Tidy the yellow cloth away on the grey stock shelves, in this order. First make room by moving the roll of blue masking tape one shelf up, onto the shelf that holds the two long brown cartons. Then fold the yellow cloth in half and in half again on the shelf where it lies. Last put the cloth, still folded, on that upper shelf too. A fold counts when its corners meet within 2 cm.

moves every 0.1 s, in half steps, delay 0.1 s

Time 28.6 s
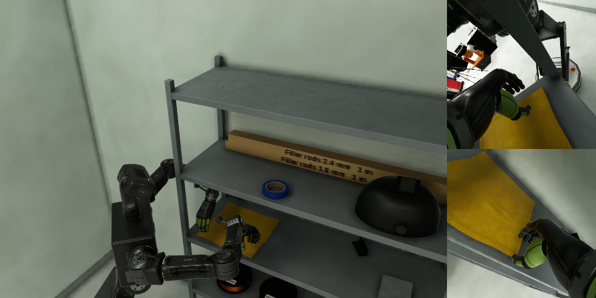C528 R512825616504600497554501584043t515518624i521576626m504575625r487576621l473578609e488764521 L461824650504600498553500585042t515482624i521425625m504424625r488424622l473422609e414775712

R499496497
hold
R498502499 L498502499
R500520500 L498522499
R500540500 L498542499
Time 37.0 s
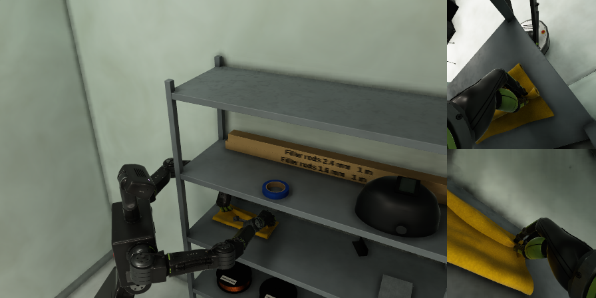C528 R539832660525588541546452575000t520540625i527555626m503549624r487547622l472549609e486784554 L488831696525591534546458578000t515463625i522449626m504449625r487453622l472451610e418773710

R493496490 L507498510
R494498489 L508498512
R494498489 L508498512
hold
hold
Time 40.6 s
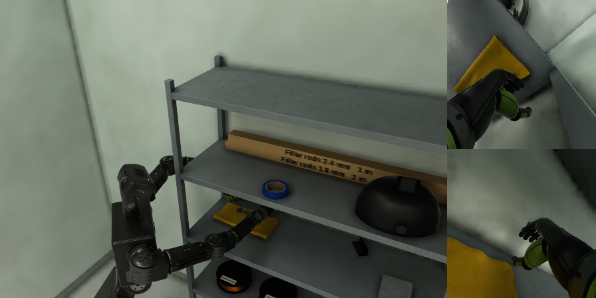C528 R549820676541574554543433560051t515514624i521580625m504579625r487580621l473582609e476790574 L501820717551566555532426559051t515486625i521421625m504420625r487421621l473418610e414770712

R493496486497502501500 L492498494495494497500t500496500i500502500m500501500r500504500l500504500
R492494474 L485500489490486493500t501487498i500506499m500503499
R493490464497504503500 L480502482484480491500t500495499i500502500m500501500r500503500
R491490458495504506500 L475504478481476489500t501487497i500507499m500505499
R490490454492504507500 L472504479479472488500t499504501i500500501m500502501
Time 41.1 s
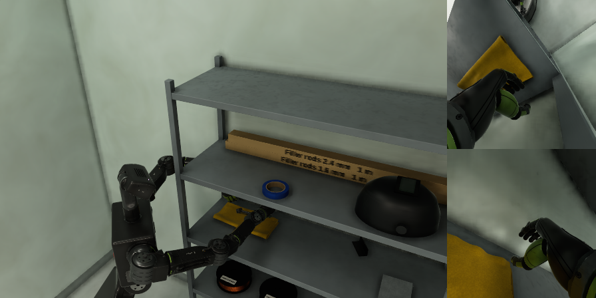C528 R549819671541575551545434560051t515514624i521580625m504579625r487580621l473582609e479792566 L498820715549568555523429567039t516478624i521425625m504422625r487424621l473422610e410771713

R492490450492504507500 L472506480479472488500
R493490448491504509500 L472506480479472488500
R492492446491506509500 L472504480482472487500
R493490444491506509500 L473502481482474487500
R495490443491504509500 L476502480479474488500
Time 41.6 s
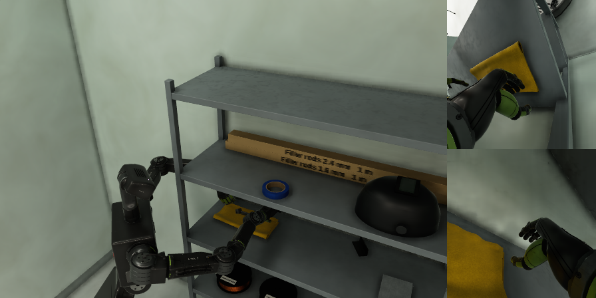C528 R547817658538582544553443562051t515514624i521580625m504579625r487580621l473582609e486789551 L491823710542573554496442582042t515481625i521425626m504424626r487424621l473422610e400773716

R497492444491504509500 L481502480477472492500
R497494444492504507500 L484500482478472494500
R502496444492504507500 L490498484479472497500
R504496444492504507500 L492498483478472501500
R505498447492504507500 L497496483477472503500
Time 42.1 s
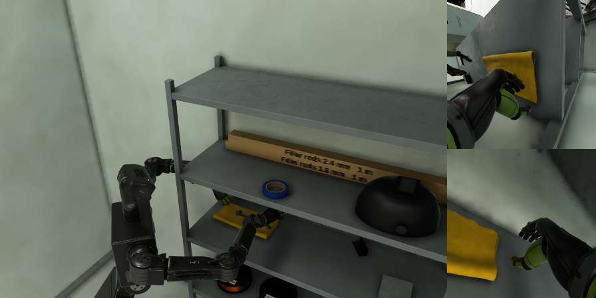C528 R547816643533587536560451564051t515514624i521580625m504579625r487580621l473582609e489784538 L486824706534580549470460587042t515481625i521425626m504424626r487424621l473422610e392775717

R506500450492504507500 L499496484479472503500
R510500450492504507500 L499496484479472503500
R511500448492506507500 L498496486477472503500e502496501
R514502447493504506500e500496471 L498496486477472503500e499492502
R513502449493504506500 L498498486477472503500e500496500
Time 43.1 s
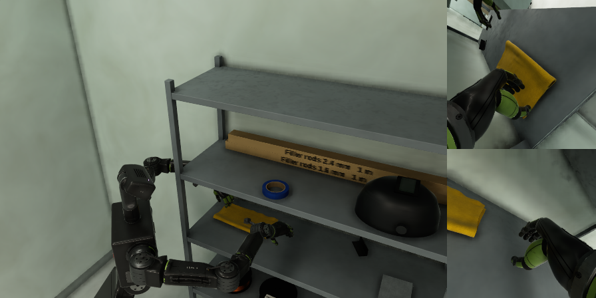C528 R553818616524595522570468564051t515514624i521580625m504579625r487580621l473582609e489779521 L484824698509597521428492569042t515481625i521425626m504424626r487424621l473422610e390774717

R507500470497502503500 L497498488481476502500
R504498478497502501500 L498498490486482502500
R501498483 L499498493490488502500
R500498491499500502500 L500496496496494500500
hold
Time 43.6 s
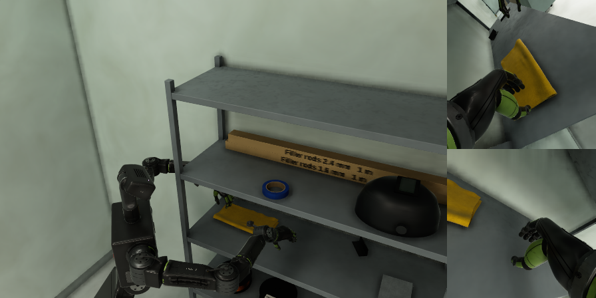C528 R554819609522596518572471563051t515514624i521580625m504579625r487580621l473582609e488778517 L484824695503600506416500555042t515481625i521425626m504424626r487424621l473422610e389775717

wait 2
L497498497
hold
R501496498
R503498499
hold
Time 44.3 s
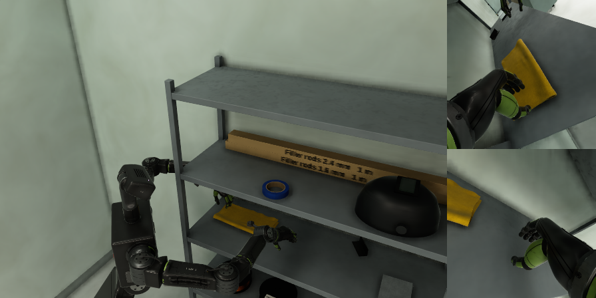C528 R555819608521596518572472564051t515514624i521580625m504579625r487580621l473582609e488778518 L484824695504600506416500554042t515481625i521425626m504424626r487424621l473422610e389775717

hold
hold
L500520496
L500540496
L499542497
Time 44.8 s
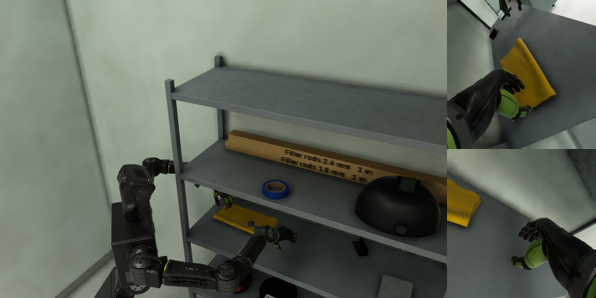C528 R555819609521596518572472564051t515514624i521580625m504579625r487580621l473582609e488778518 L484827694503600505416500554042t515481625i521425626m504424626r487424621l473422610e389775717

L498530499
L496524498
L496520498
L497510497
L497504497
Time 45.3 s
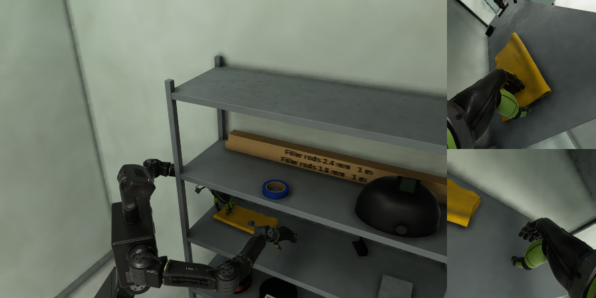C528 R555819609521596518572472564051t515514624i521580625m504579625r487580621l473582609e488778518 L484835694504600506416500554042t515481625i521425626m504424626r487424621l473422610e389777717

hold
Li500500499
Lt500495500i500507500m500505500r500505500l500503500
Li500506500
L496504498t500495500m500505500r500505500l500503500
Lt500495500i500507500m500505500r500505500l500503500
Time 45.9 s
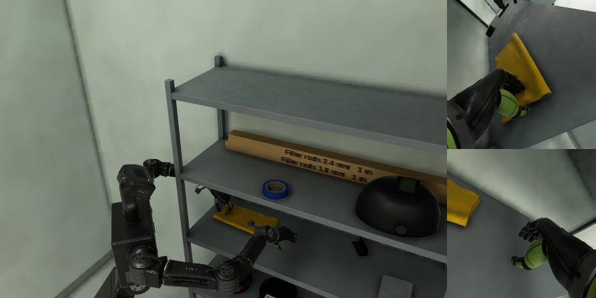C528 R555819609521596518572472563051t515514624i521580625m504579625r487580621l473582609e488778518 L484835694504600505416501554034t515477625i521429626m504429625r487428621l472424610e389777717

Lt500495500m500505500r500505500l500504500
L497506501t500495500i500506500m500505500r500505500
Lt500495500i500507500m500505500r500505500l500504500
L496506498t500495500i500507500m500505500r500505500l500505500
Lt500495500i500507500m500505500r500505500l500505500
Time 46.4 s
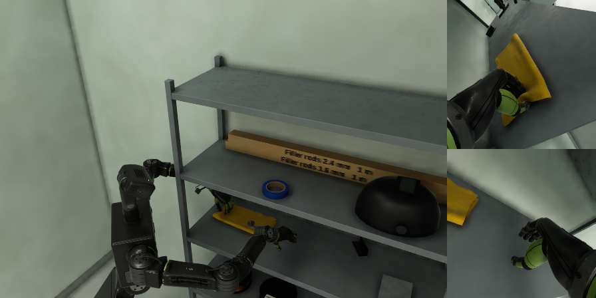C528 R555819609521596518572472564051t515514624i521580625m504579625r487580621l473582609e488778518 L484835694505600505416501554019t515471625i521437626m504436625r487436622l472430610e389777717

Lt500495499i500508499m500505500r500505500l500506500
Lt500494499i500508499m500505500r500505500l500506500
Li500507499m500505500r500505500l500506500
Lt500495500i500501499m500505500r500505500l500506500
L496508500t500498500m500505500r500505500l500506500
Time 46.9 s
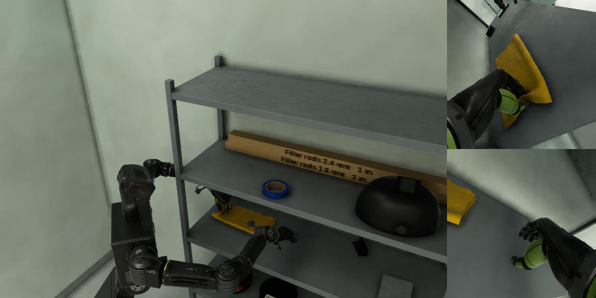C528 R555819609521596518572472564051t515514624i521580625m504579625r487580621l473582609e488778518 L484835694505600505416501554008t515467625i521445626m504443625r487444622l472439610e389777717

Lt500499500m500506500r500505500l500506500
L496506500m500506500r500505500l501507499
Li500499500m500504499r500505500l501507499
Lt502483495i500505498m501503497r500502500l500503500
Lt503471490i500511496m501506496l500501500
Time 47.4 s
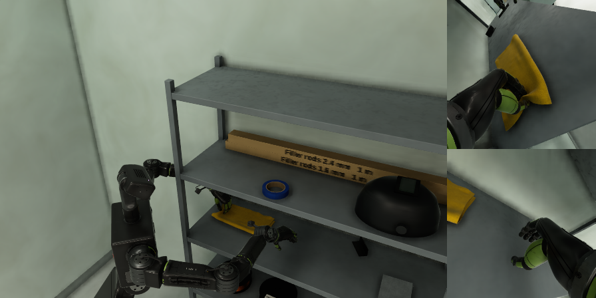C528 R555819609521596518572472564051t515514624i521580625m504579625r487580621l473582609e488778518 L484835694505600505416501554008t514469625i521445625m504448626r487451622l473449609e389777717

Lt504464484i499515494m501509495
Li499515494
hold
L496502498500500500500
L499480497494500493500r500501500
L503456493489500486500l500501500
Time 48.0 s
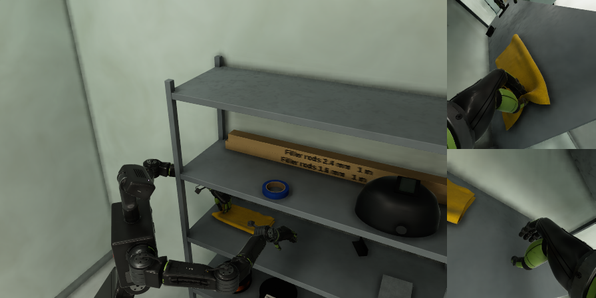C528 R555819609521596518572472564051t515514624i521580625m504579625r487580621l473582609e488778518 L484835694505600505416502554002t514463624i521446625m504447625r487451622l472449609e389777717

L509442491486500483500
L515440487486500483500
R497496497 L521444483486500483500i498516493
L527448479486500483500
L532454477488500483500
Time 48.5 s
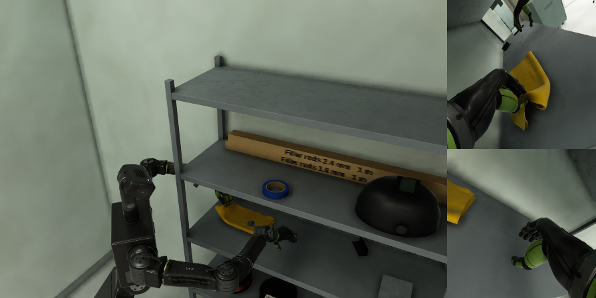C528 R555819609521596518572472564051t515514624i521580625m504579625r487580621l473582609e488778518 L489821691521597492418522553002t514462624i519445625m504446626r487452622l472450609e386777717

L533460476488500483500
L538464476489500486500
L540470475489500486500
L540476470491500487500
L540482470491500487500
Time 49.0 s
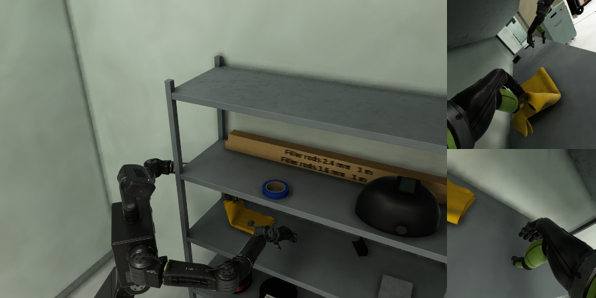C528 R555819609521596518572472564051t515514624i521580625m504579625r487580621l473582609e488778518 L500812685534592481422539550001t513461624i518444625m504446626r487452622l472450609e391777717

L542490471492500490500
L540498470493500490500
L540504470493498492500
L539508472494498493500
L536514475496500494500
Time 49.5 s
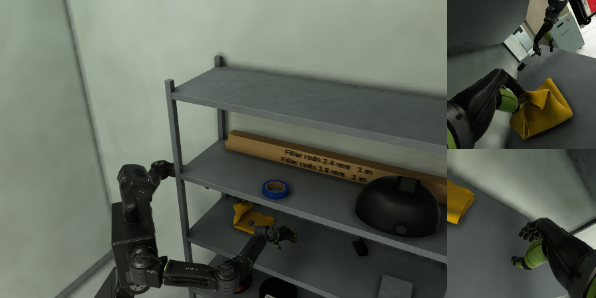C528 R555819609521596518572472564051t515514624i521580625m504579625r487580621l473582609e488778518 L512811677541588475426548546001t513461624i517444625m504446626r487452622l472450609e400779716

L535518477496500494500
L532522477495498496500
L528524478
L524528480498498499500
L521532483
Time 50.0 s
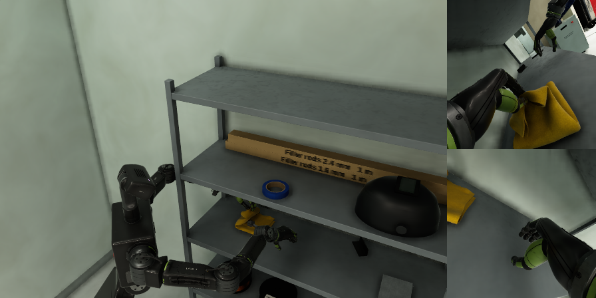C528 R555819609521596518572472564051t515514624i521580625m504579625r487580621l473582609e488778518 L521817671544585472427552544001t513461624i517444625m504446626r487452622l472450609e409784713

L517532486
L515534487501498503500
L511536490504498506500
L509536491506500507500
L503522493505500504500
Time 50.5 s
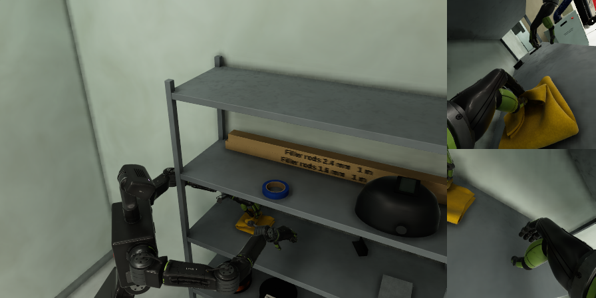C528 R555819609521596518572472564051t515514624i521580625m504579625r487580621l473582609e488778518 L526828668542587474425549544001t513461624i517444625m504446626r487452622l472450609e415788710

hold
hold
hold
hold
hold
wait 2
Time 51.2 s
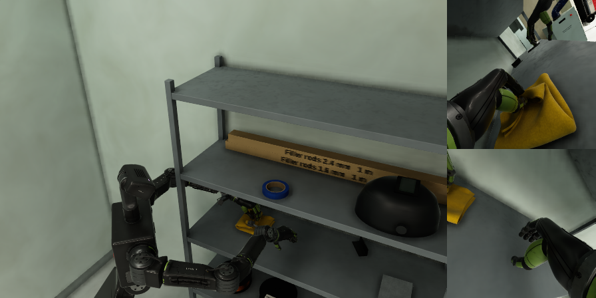C528 R555819609521596518572472563051t515514624i521580625m504579625r487580621l473582609e488778518 L526830668541588475424548545001t513461624i517444625m504446626r487452622l472450609e417788709

hold
L502498496
L503498493
L504496491
L504496491
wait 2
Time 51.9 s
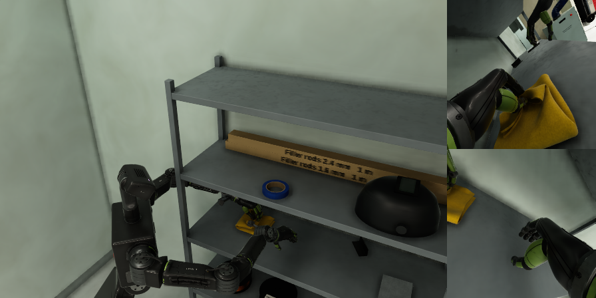C528 R555819609521596518572472564051t515514624i521580625m504579625r487580621l473582609e488778518 L527830667541588475424548545001t513461624i517444625m504446626r487452622l472450609e418788709

hold
hold
L496490498t505475489i502514494m500508496r500497500l499497501
L496486500t503494497i502500499m500495499r500489501l498489502
L497484501t502518501i503483500m500483500r500473501l498476501
L498484499t501526501i502478500m501479500r499473500l500475500
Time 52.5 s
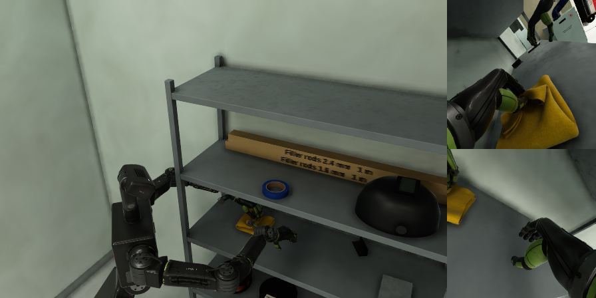C528 R555819609521596518572472564051t515514624i521580625m504579625r487580621l473582609e488778518 L527828667541588475424548545004t514461623i519442625m503442626r487445623l471443611e418787709

L501486494t501527501i502478500m501483499r501481499
L505488485t500513500i501489500m500489499r501492499l501490499
L513492466t500503500i500497500r501497499l502494499
L520498452498502499500i500501500m500498500
L525498446
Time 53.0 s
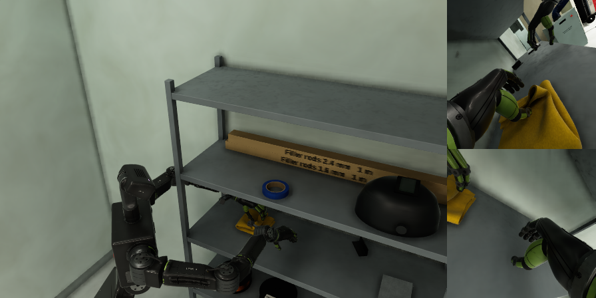C528 R555819609521596518572472564051t515514624i521580625m504579625r487580621l473582609e488778518 L529826662541588474425548545052t515487624i521420625m504421625r488421622l472419610e420785708

L527498446498502499500
L530494445
L528492445499502497500
L525480450
L519470458
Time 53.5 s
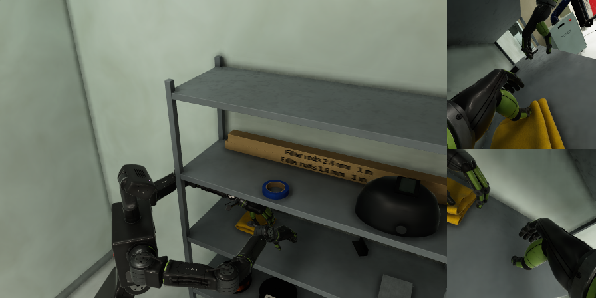C528 R555819609521596518572472564051t515514624i521580625m504579625r487580621l473582609e488778518 L537825648541587472426550545051t515486625i521420625m504421625r488420621l473418609e430783702

L514462469
L508466477
L501478487
hold
hold
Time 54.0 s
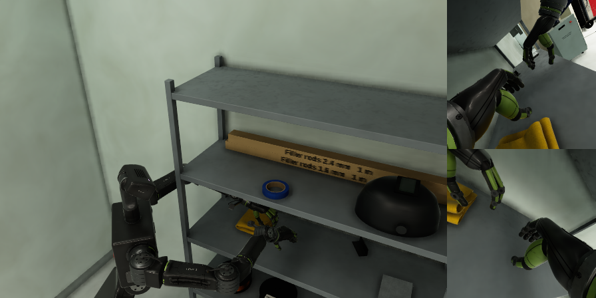C528 R555819608521596518572472563051t515514624i521580625m504579625r487580621l473582609e488778518 L540818642541587472426550545051t515486625i521420625m504421625r488420621l473418609e436776699

hold
L503500523
L507502552502500501500
L509506572503500503500
L509506581
L510508584504502502500
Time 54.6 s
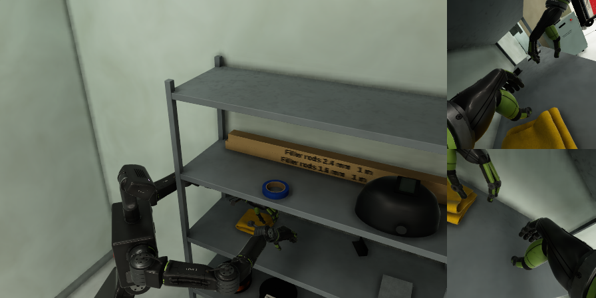C528 R555819608521596518572472563051t515514624i521580625m504579625r487580621l473582609e488778518 L542819652540588473425548546051t515486625i521420625m504421625r488420621l473418609e434782700

L510510579504502502500
L509514561504500502500
L505518542
L503520523
L501522512
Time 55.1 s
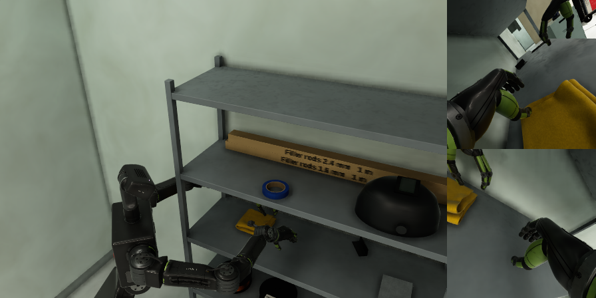C528 R555819609521596518572472564051t515514624i521580625m504579625r487580621l473582609e488778518 L545823671539589475425546548051t515486625i521420625m504421625r488420621l473418609e434788698

L502520505
L501518503
L501512498
L501502494
L501496487
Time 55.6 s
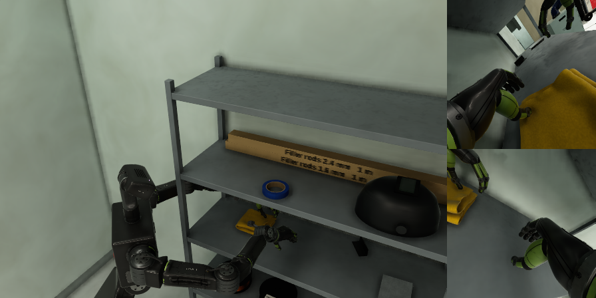C528 R555819609521596518572472564051t515514624i521580625m504579625r487580621l473582609e488778518 L546829673539589475425546548051t515486625i521420625m504421625r488420621l473418609e436791697

L502496486
L502496486
L501498487
hold
hold
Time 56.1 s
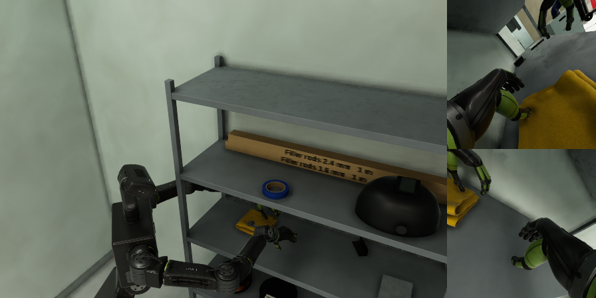C528 R555819609521596518572472563051t515514624i521580625m504579625r487580621l473582609e488778518 L547829671539589475425546548051t515486625i521420625m504421625r488420621l473418609e437791696

Lt501499499
hold
L499494497502502501500t501495500i500505500m500505500r500505500l500504500
L497478497507504499500t500496500
L496462494515508496500t500499500i500501500m499500500r500506500l500506500
L494470495522512495500t500493500i500503500m500501500r500505500l500506500
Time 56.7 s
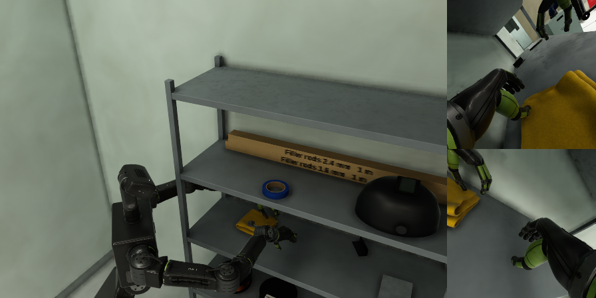C528 R555819609521596518572472564051t515514624i521580625m504579625r487580621l473582609e488778518 L547827670539589478426545551043t515482624i521425625m504425625r488424621l473421609e437790696

L493488492529516494500t500499500i500501500r499500500l500501500
L493500492532518493500t500495500i500504500m500503500r500503500l500503500
L491502491532518493500t500502500i499500500m500501500r500498500l500498500
L491504491530518492500i500499500
L491504491530518492500i500499500
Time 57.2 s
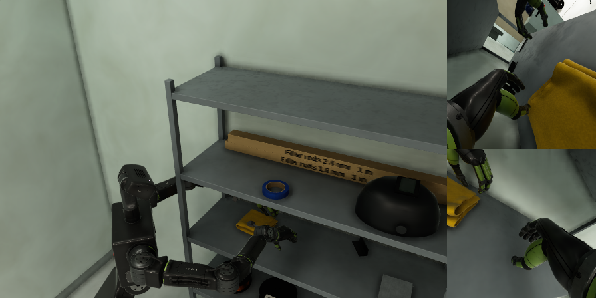C528 R555819609521596518572472563051t515514624i521580625m504579625r487580621l473582609e488778518 L546825670543590496439532572038t515479624i521427625m504426625r487427621l473425609e437785696

L490506493531518495500
L492502494532518493500
L492502494532518493500
L490504493532516493500
L492510494529516494500
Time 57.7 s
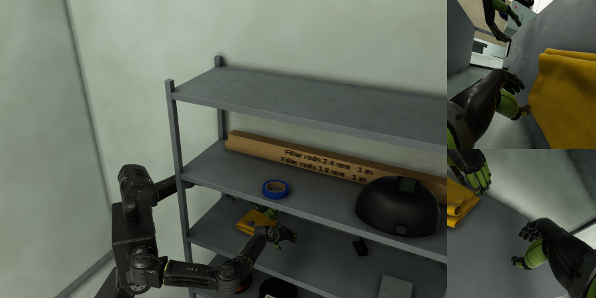C528 R555819609521596518572472564051t515514624i521580625m504579625r487580621l473582609e488778518 L544827669550585515454512588040t515481624i521426625m504426625r487425621l473424609e437782697

L495512496527516495500
L495512496520512496500
L497508497513508495500
L496502498507504499500
hold
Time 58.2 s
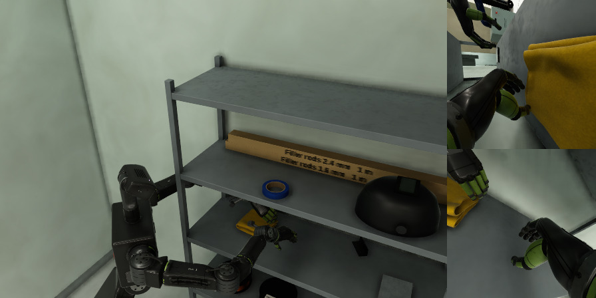C528 R555819609521596518572472563051t515514624i521580625m504579625r487580621l473582609e488778518 L544830669556579525464496593040t515481624i521426625m504426625r487425621l473424609e437781697

hold
L499498497
hold
hold
L498506499
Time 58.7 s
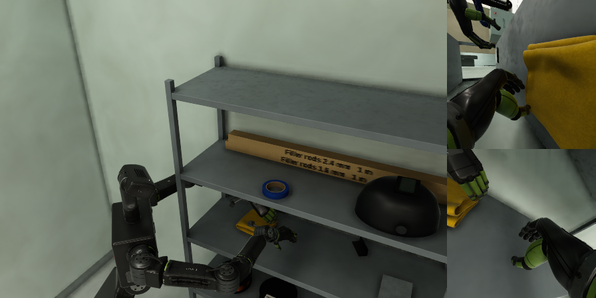C528 R555819609521596518572472564051t515514624i521580625m504579625r487580621l473582609e488778518 L544830669556579525464496593040t515481624i521426625m504426625r487425621l473424609e438781697

L500516500
L501518498
L499514497
hold
L496502498
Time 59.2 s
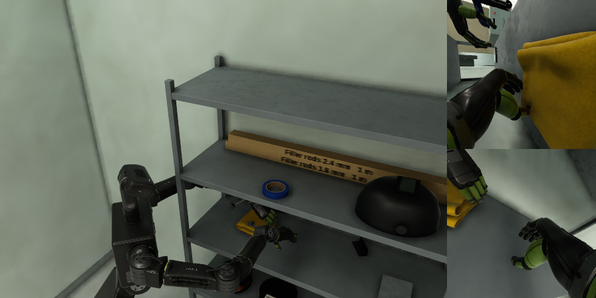C528 R555819609521596518572472563051t515514624i521580625m504579625r487580621l473582609e488778518 L544834669556579525464496593040t515481624i521426625m504426625r487425621l473424609e438783696

L498500499
L498500499
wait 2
R498498499 Lt500495500i500505500m500505500r500505500l500504500
hold
Li500505500r500505500l500504500
Lt500496500i500504500m500504500r500504500l500505500
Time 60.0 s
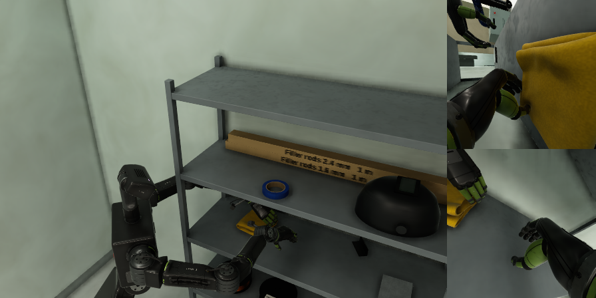C528 R555819609521596518572472564051t515514624i521580625m504579625r487580621l473582609e488778518 L544834669556579525464496593034t515478624i521429625m504429625r487429621l473426609e438783696

hold
Lt500496500
Lt501490498i500506499m500502499r500505500l500505500
Lt502480494i500511497m500505498r500505500l500505500
Lt502479493i500512496m500506498r500505500l500505500
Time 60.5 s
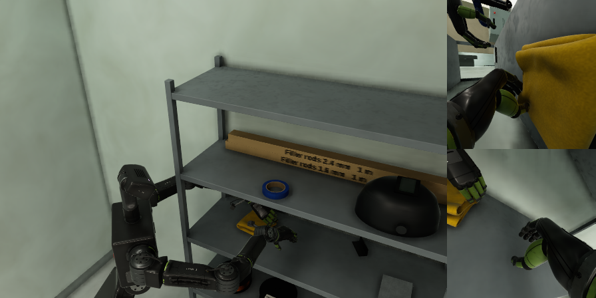C528 R555819609521596518572472564051t515514624i521580625m504579625r487580621l473582609e488778518 L544834669556579525464496593025t515473624i521434625m504433625r487434622l472432609e438783696

Lt501489497i500507498m500504499r500503500l500503500
Lt501497500i500504500m500501501r500503500l500502500
Lt500501501i500502500l500502500
Lt500502501r500503500l500503500
Lt500502501i500502500
Lt500502501
Li500501500r500501500
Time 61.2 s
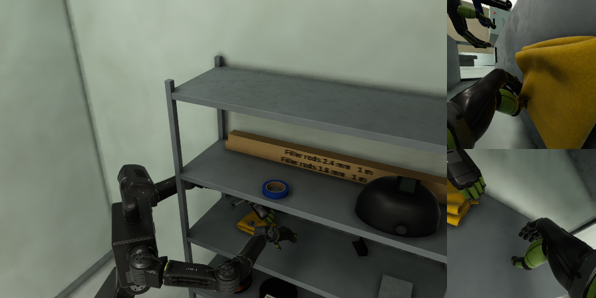C528 R555819609521596518572472563051t515514624i521580625m504579625r487580621l473582609e488778518 L544834669556579525464496593013t515466623i521439625m504438625r487442622l472440609e438783696

Lt500501500r500501500l500501500
Lt501502500
L498494499
L498486499
L497470501t500501501m500500501
L495454502500498500500i500500501
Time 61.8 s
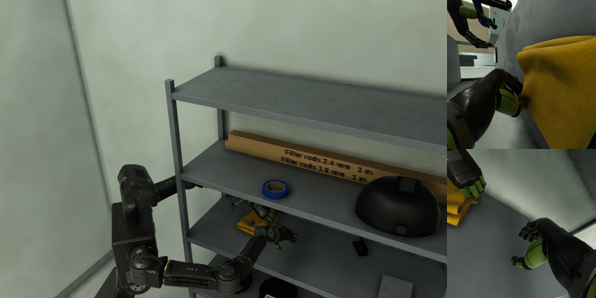C528 R555819609521596518572472563051t515514624i521580625m504579625r487580621l473582609e488778518 L544832669555579525464496593016t515469624i521439625m504438625r487443622l472441609e438782696

L480454506496492505500
L459466512491486511500m500501500r500501500l500501500
L444476516486480516500t500502500i500496500m500497500r500494500l500495500
Re500504504 L437480517483478518500t500503500i500495500m500496500r500492500l499490500e463472527
L442484515482476520500r500491500l500491500
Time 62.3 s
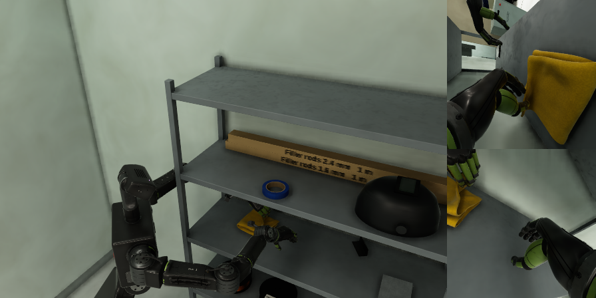C528 R555819609521596518572472564051t515514624i521580625m504579625r487580621l473582609e488778518 L535824672545586524454499589019t515471624i521437626m504437625r487441621l472439609e433776701

L450490512482476520500l501494500
L460498510484476521500
L465498508484476521500r500499500
L468498507482476520500
L467498509483476518500
